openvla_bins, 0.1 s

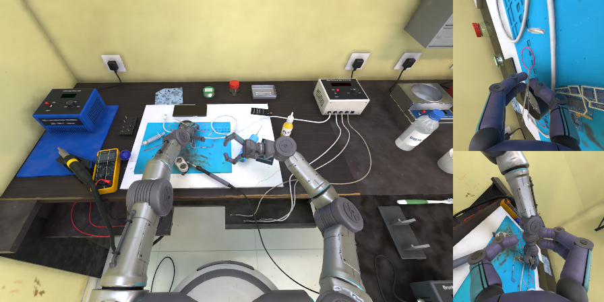R -10 -6 601, -100 0 2, -1 -92 -38, 22, tips 0 -17 84, 8 16 84, -8 16 85. L -122 -84 820, 22 -31 92, -31 88 37, 1, tips 0 6 97, 8 -7 97, -8 -7 97. Camera 645, 0 -59 -80

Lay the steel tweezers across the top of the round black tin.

128 128 128 128 128 128 69 128 128 128 128 128 128 128 128 128 128 128 128 128 128 128 17 128 130 128 128 126 128 128 125 128
